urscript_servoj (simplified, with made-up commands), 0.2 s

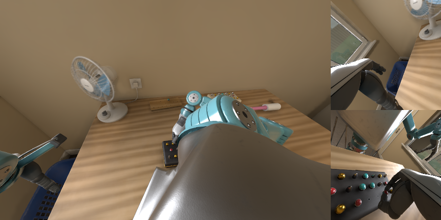R joints -47 32 55 128 99 -89 -80, 181 -394 75, 2 5 -100, 36 93 6, 3, tips 18 34 106, 18 58 108, 6 45 63. L joints 79 2 -66 107 34 -115 78, 471 -43 225, 0 0 -100, -100 0 0, 96, tips 15 12 123, 21 -106 124, 4 -106 125. Torso joints 251. Base. Head -68 42. Camera 123 -77 562, 28 -69 -67, -93 -38 0
right: servoj([-0.8139, 0.5592, 0.9623, 2.2301, 1.7224, -1.5576, -1.4025])
right: rq_move(248)
right: set_thumb([0.018, 0.034, 0.106])
right: set_index([0.018, 0.058, 0.108])
right: set_middle([0.006, 0.045, 0.063])
left: servoj([1.3807, 0.0361, -1.1562, 1.8675, 0.5848, -2.0117, 1.3628])
left: rq_move(0)
left: set_thumb([0.015, 0.012, 0.123])
left: set_index([0.021, -0.106, 0.124])
left: set_middle([0.004, -0.106, 0.125])
set_torso([0.251])
set_base([0.000, 0.000, 0.0000])
set_head([-1.1825, 0.7298])

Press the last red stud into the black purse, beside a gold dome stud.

right: servoj([-0.8131, 0.5599, 0.9628, 2.2297, 1.7243, -1.5581, -1.3999])
right: rq_move(255)
right: set_thumb([0.018, 0.038, 0.104])
right: set_index([0.019, 0.053, 0.105])
set_base([0.000, 0.000, 0.0001])
set_head([-1.1802, 0.7309])
